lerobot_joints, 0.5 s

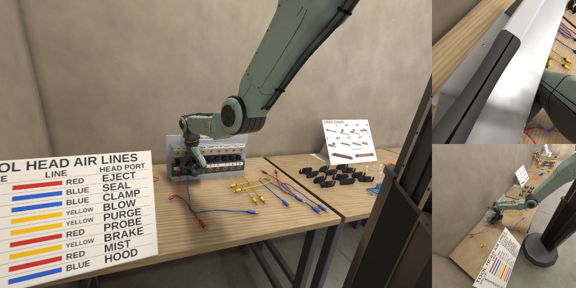R joints 31 27 54 -8 -80 111, 575 -298 46, 41 29 -86, -66 -57 -50, 2, tips 21 42 129, 25 70 132, 8 54 76, -14 51 67. Torso joints 830. Base. Camera 102 386 491, 41 -85 -32, -89 -45 6
{"j1.pos": 30.8, "j2.pos": 26.6, "j3.pos": 53.7, "j4.pos": -7.5, "j5.pos": -80.4, "j6.pos": 111.3, "grip.pos": 1, "thumb_x.pos": 21.1, "thumb_y.pos": 41.5, "thumb_z.pos": 128.9, "index_x.pos": 24.6, "index_y.pos": 70.1, "index_z.pos": 131.7, "middle_x.pos": 8.4, "middle_y.pos": 54.4, "middle_z.pos": 76.0, "ring_x.pos": -13.5, "ring_y.pos": 51.5, "ring_z.pos": 67.3, "t1.pos": 830.4, "forward.pos": 0.0, "left.pos": 0.0, "turn_left.pos": 0.0}

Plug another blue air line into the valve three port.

{"j1.pos": 31.4, "j2.pos": 24.0, "j3.pos": 60.8, "j4.pos": -7.5, "j5.pos": -84.7, "j6.pos": 110.1, "grip.pos": 8, "thumb_x.pos": 22.0, "thumb_y.pos": 35.9, "thumb_z.pos": 128.8, "index_x.pos": 23.5, "index_y.pos": 77.1, "index_z.pos": 130.4, "middle_x.pos": 8.4, "middle_y.pos": 52.1, "middle_z.pos": 87.8, "ring_x.pos": -13.5, "ring_y.pos": 49.5, "ring_z.pos": 77.1, "t1.pos": 830.4, "forward.pos": -0.1, "left.pos": 0.0, "turn_left.pos": 0.0}
